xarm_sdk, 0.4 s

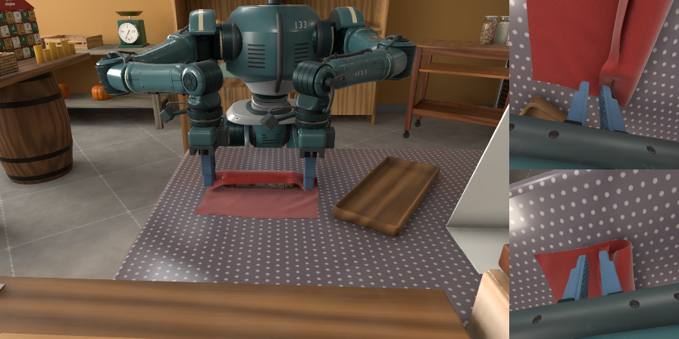R 512 -200 36, 0 0 -100, -99 17 0, 16. L 548 5 36, 0 0 -100, -99 17 0, 16. Base. Camera 1249 -162 386, -91 7 -41, 8 100 -1
right.set_servo_cartesian([512.3, -200.3, 36.5, 179.9, 0.0, -99.7])
right.set_gripper_position(122)
left.set_servo_cartesian([548.2, 4.6, 36.2, 179.8, 0.0, -99.6])
left.set_gripper_position(121)
base.move(0.0, 0.0, 0.0)

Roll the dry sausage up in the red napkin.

right.set_servo_cartesian([516.8, -205.3, 73.0, 180.0, 0.0, -99.6])
left.set_servo_cartesian([552.7, 0.3, 70.7, 180.9, 0.6, -100.9])
base.move(-0.1, -0.1, 0.0)
